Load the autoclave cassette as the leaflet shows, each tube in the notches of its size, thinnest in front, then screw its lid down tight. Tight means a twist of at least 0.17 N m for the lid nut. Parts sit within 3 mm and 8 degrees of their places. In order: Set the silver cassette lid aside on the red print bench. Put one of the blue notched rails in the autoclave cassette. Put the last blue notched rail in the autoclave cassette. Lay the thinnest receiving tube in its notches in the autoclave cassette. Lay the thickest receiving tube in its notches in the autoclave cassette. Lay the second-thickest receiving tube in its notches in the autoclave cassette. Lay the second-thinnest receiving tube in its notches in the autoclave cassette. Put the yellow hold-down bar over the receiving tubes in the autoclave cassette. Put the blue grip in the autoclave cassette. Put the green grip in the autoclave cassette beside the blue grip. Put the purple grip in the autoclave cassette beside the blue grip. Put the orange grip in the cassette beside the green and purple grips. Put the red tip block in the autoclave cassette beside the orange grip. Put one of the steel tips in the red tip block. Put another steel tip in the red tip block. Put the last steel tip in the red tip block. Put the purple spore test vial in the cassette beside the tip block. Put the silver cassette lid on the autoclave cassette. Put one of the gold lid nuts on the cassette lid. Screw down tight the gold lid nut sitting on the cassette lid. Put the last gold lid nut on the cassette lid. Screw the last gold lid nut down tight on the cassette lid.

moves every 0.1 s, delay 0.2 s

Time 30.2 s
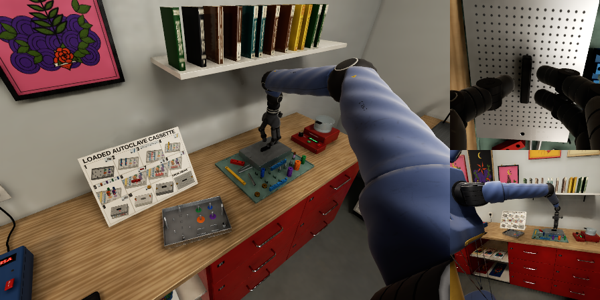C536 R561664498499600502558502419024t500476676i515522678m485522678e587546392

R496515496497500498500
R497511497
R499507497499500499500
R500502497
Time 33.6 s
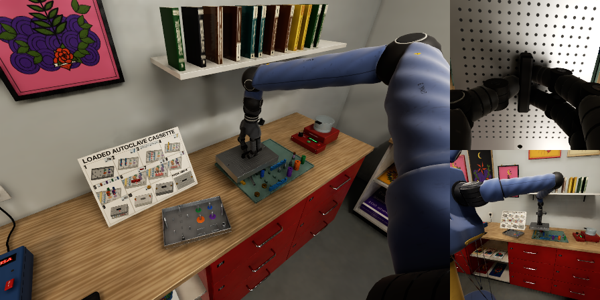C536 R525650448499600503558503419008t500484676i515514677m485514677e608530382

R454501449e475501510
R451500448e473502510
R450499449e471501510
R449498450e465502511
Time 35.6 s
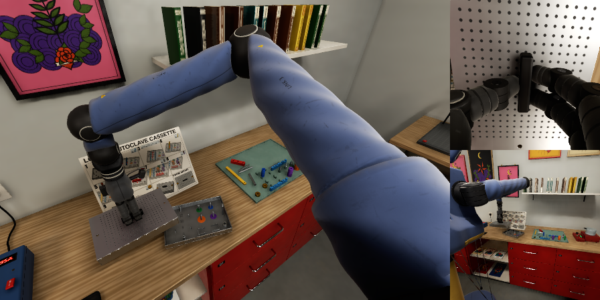C536 R417651361503600496558495419008t500484676i515514677m485514677e512526388

R474534484e469527492
R485533490
R493526495
R498520496
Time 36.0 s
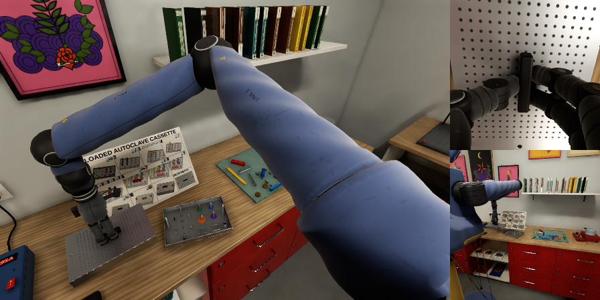C536 R401663352504600496558495419008t500484676i515514677m485514677e494533382

R500513498
R500509498
R500505499
R500503499
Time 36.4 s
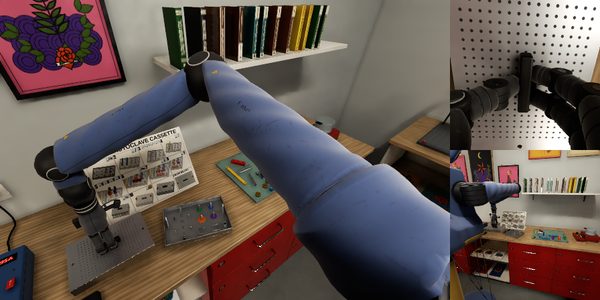C536 R399673350503600496558495419008t500484676i515514677m485514677e490540382

R500501499
R500500499
hold
R499499499
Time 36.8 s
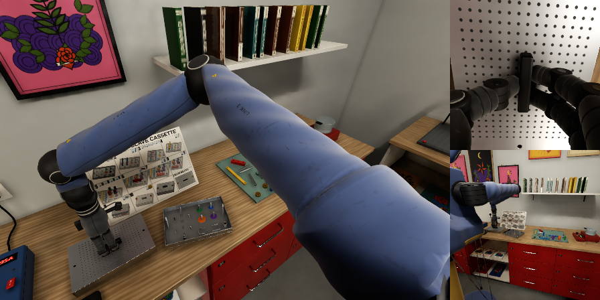C536 R399675350503600496558496419008t500484676i515514677m485514677e490542382

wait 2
R500500499t500518492i500486494m500486494
Rt500505498i500496499m500496499
Rt500499500i500501500m500501500
Rt500498500i500502500m500502500
Rt500497500i500503500m500503500
Rt500496500i500505500m500505500
Rt500489501i500510500m500509500
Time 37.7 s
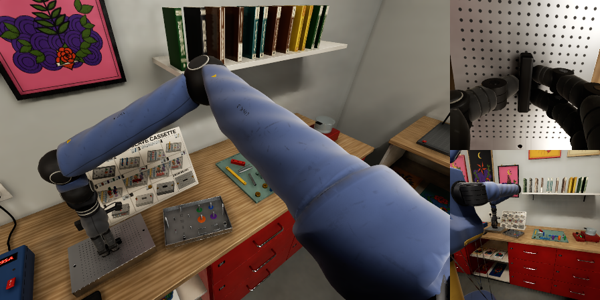C536 R399675351503600497558496419012t500482676i515517678m485517678e490542382

Rt500487501i500508500m500508500
Rt500487501
Rt500490501
hold
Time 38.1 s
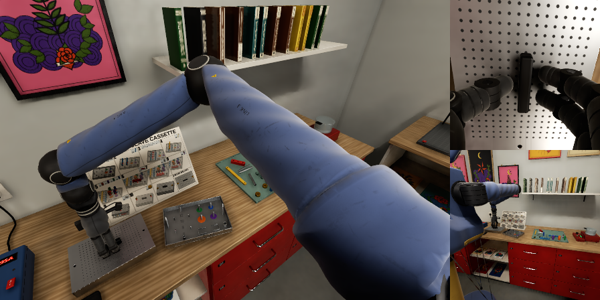C536 R399675351502600497558496419030t500473676i515525678m485525678e490542382

R500500499
R500497499
R500489499t500498501
R502480500t500503501
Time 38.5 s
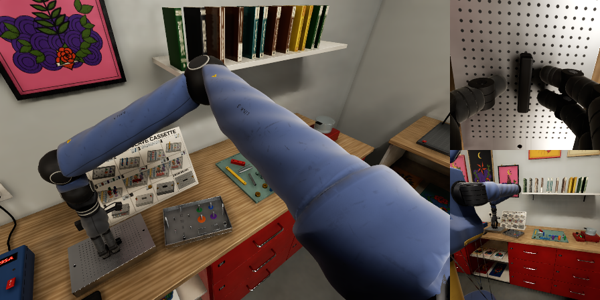C536 R399675351502600497558496419036t500467676i515526678m485526678e490542382

R509473504t500506500
R518472510500502500500t500504500i500496500m500496500
R531477521500506500500t500506499e535483512
R543483530500510500500t500506500i500496500m500496500
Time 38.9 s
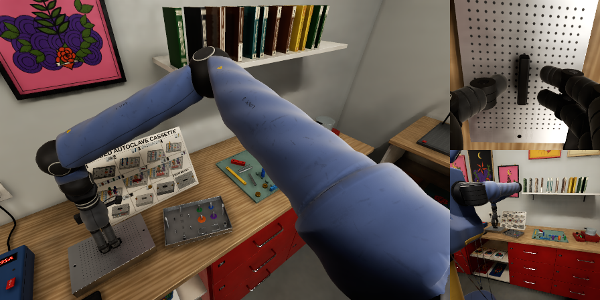C536 R402667352502600497558496419034t500470677i515526678m485526678e493538383

R551491534500516499500i500497500m500497500
R554496535499521499500t500501500i500501500m500501500
R555499535499527499500t500506498i500495499m500495499e562506516
R555500536500530500500t500501500i500501500m500500501e564507513
